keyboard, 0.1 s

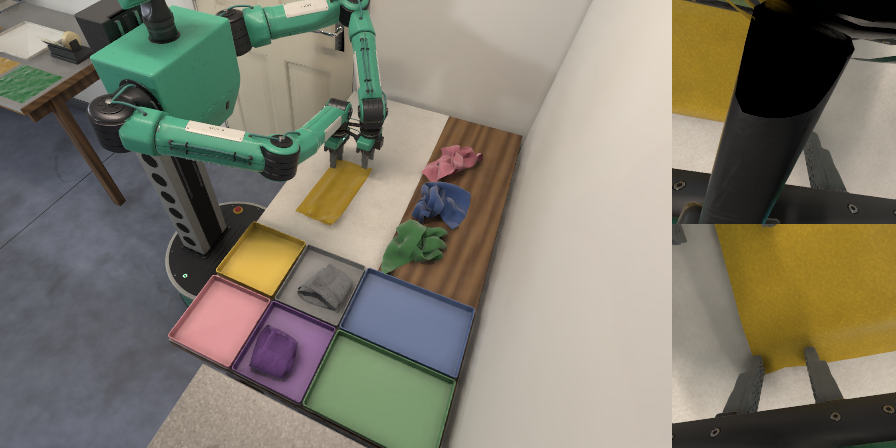R 2 998 1069, -3 100 -6, -45 -7 -89, 42. L 112 962 1032, 0 100 0, 45 0 89, 42. Base. Camera 1013, 0 79 61, 100 0 0

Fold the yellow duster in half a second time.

R> d1 r3
